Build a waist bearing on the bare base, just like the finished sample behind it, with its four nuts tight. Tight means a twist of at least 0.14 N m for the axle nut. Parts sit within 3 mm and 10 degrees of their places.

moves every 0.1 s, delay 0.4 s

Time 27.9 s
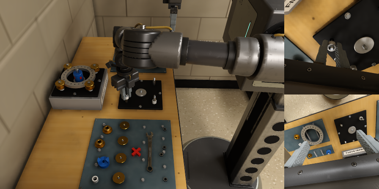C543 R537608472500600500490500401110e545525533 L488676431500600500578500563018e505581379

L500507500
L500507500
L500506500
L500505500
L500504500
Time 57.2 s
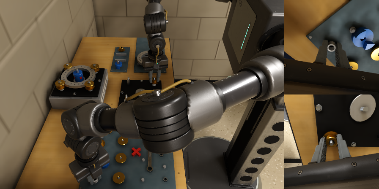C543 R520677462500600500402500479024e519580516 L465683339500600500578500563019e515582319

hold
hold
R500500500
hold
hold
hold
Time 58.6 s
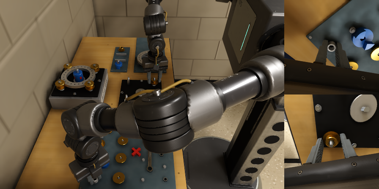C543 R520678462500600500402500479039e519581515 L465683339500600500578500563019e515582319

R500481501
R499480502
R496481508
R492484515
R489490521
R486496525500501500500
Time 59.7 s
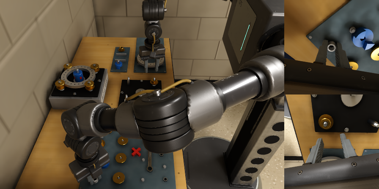C543 R515667471500600500402500480039e523572527 L465683339500600500578500563019e515582319

R477502539500504500500
R476502541501504500500e511497519
R476502542501504500500
R476501542500504501500
R476502542500504501500
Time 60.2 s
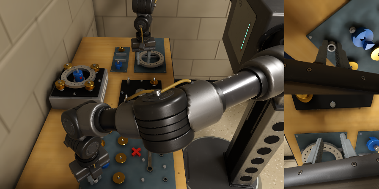C543 R505667490500600499401500486039e530573541 L465683339500600500578500563019e515582319

R476502542500504500500
R477501540500504500500
R478501538500504501500
R479502537501503501500
R481502535501503500500
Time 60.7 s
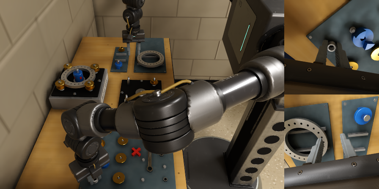C543 R492669512500600500400500493039e535573548 L465683339500600500578500563019e515582319

R482501533500503500500
R483502530
R485504527501502501500
R488510521
R492516515
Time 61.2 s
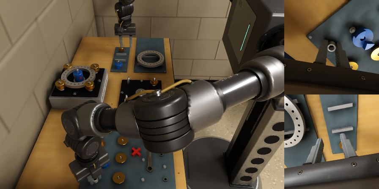C543 R482669532500600500400500499039e535574548 L465683339500600500578500563019e515582319

R495520507500500500500
R498521503
R499520501
R501518500
R501511500
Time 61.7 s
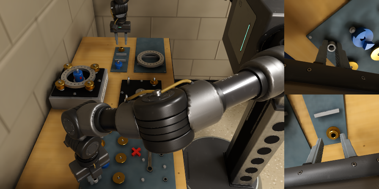C543 R475674543500600500400500502039e532580545 L465683339500600500578500563019e515582319

R500504500
hold
hold
R500500500500500500460
hold
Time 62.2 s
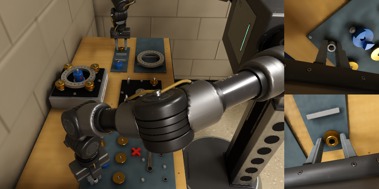C543 R475683543500600500400500502039e531585543 L465683339500600500578500563019e515582319

hold
hold
hold
hold
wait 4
L500492500
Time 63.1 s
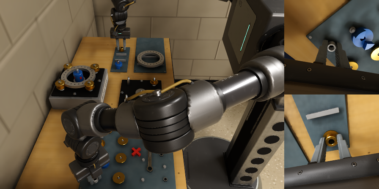C543 R475683543500600500400500502025e531585543 L465683339500600500578500563019e515582319

L500485500
L500480500
L501480500
L500478501
L501479505
L502482512
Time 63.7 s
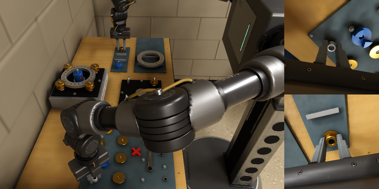C543 R475683543500600500400500502025e531585543 L465679339500600500578500563019e515579318

L503487519
L504492525
L506497529e494495511
L507499532
L507499535500501500500
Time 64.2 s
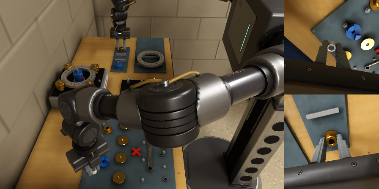C543 R475683543500600500400500502025e531585543 L466669342500600500578500563019e516574318

L507499537
L506499539500501500500
L507499542
L507499543501501500500e490499526
L508499545
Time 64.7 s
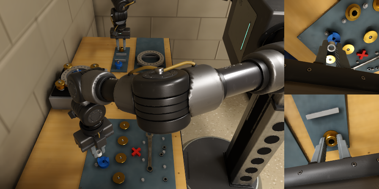C543 R475683543500600500400500502025e531585543 L469667358500600500578501562019e512572325

L509499545500501500500
L510499547500502500500
L509499548
L509499548
L509499547500501500500e494499539
